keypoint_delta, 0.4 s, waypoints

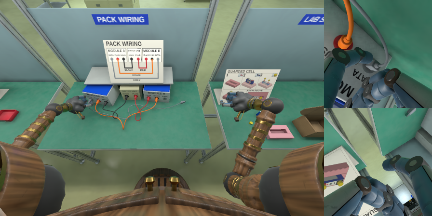R 443 673 514, -30 70 65, -30 -72 63, 0, tips 0 34 114, 25 0 179, -1 -8 139, -25 0 179. L -616 817 600, 15 70 70, -14 72 -68, 0, tips 0 -35 114, 25 -1 179, -1 8 139, -25 -1 179. Base. Head 0 56. Camera 878, 0 83 56, 100 0 0

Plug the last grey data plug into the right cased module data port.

R497502506496500496494500495t500500507i501500500m501493488r500500500 L504495497t500501506i500500500m500508488r500500500 B500500500
